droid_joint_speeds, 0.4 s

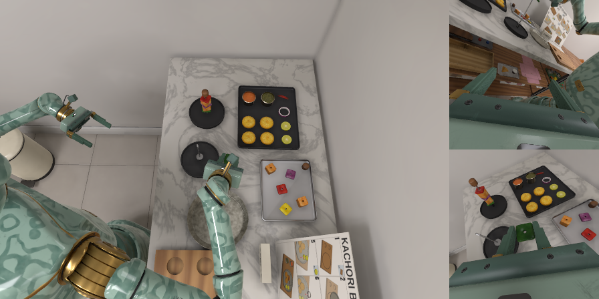R joints 7 70 1 129 66 -67 -128, 502 -363 174, 78 12 -62, 15 -99 0, 35. L joints 29 51 -37 101 -78 72 -78, 415 149 68, -3 -94 -33, -92 -10 39, 110. Torso joints 315. Base. Camera 182 -487 1039, 36 16 -92, 43 -90 1

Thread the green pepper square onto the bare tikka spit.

[0.09, 0.11, -0.13, 0.10, 0.43, 0.31, -0.67, 0.72, 0.00, 0.00, 0.00, 0.00, 0.00, 0.00, 0.00, 0.00, -0.001, 0.000, 0.000, 0.000]
